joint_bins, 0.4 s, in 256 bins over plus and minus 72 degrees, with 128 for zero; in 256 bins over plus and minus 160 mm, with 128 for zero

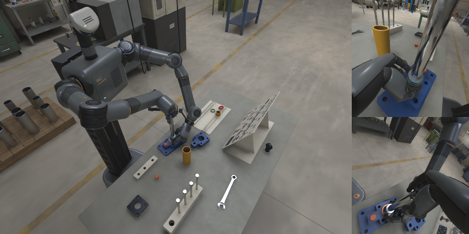R joints 95 45 -97 112 116 -34 -35, 437 70 1021, -1 -2 -100, -24 97 -2, 35, tips 17 21 123, 26 73 125, 6 73 124, -13 40 67. L joints 68 43 -125 70 8 46 103, 445 77 830, -64 -29 -71, -49 86 9, 19, tips 17 -22 123, 26 -69 125, 6 -45 63, -14 -43 56. Torso joints 757. Base. Camera 863 -628 1839, -35 62 -70, 90 44 -6

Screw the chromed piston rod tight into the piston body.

114 105 151 90 149 65 48 95 128 128 128 128 128 128 128 128 128 128 128 128 128 128 128 128 128 128 128 10 128 128 128 128 128 128 128 128 128 128 128 128 129 128 128 128
